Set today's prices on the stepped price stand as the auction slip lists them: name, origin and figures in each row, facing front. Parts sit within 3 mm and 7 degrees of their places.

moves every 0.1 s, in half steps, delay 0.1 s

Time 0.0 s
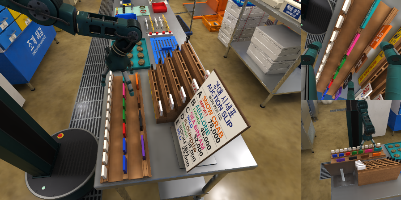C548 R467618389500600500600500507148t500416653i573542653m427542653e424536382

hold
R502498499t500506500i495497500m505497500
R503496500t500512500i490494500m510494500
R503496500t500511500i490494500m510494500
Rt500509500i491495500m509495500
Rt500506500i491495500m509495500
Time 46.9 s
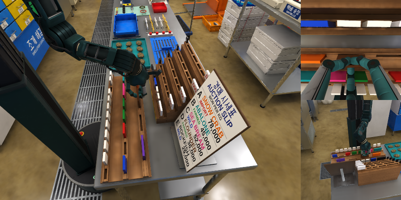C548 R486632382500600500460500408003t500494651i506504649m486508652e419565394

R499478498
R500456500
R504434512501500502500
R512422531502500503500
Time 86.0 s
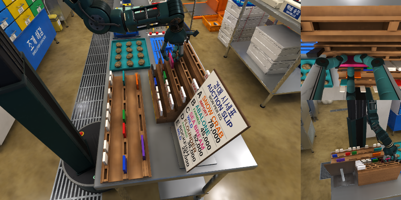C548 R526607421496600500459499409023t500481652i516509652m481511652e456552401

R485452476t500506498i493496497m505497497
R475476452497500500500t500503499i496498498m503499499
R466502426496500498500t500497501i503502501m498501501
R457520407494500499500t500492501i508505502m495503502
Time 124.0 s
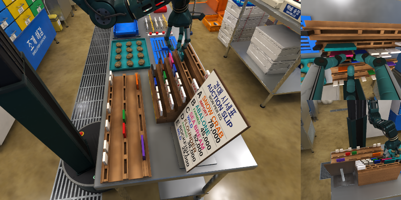C548 R526594413499598482462483409028t500477653i519511653m481511653e455553401

R426542425502502499500
R425544424
R422542423500500500500
R423540422500500500500
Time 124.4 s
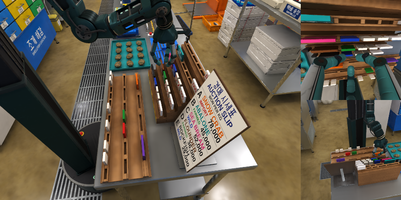C548 R511603397500599483461484409029t500477653i520511653m480511653e438561395

R425540424502500499500
R425540424
R422538420499502498500
R421538419499502498500
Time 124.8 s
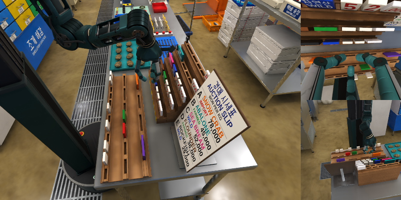C548 R495611381501599484461486409029t500477653i520511653m480511653e424564393

R421540419
R423542422500500500500
R427546424
R441548439
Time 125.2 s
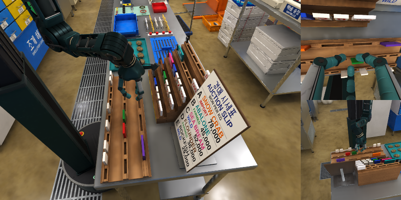C548 R478619364502599485460487409029t500477653i520511653m480511653e415565394

R462546461
R480534483498500501500
R492516493
hold
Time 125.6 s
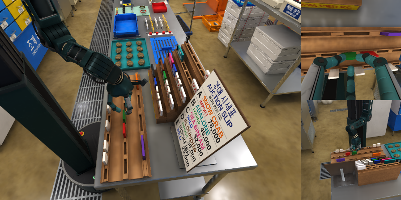C548 R471628357502599485460487409029t500477653i520511653m480511653e414565394

hold
hold
hold
R500514500
R500528500
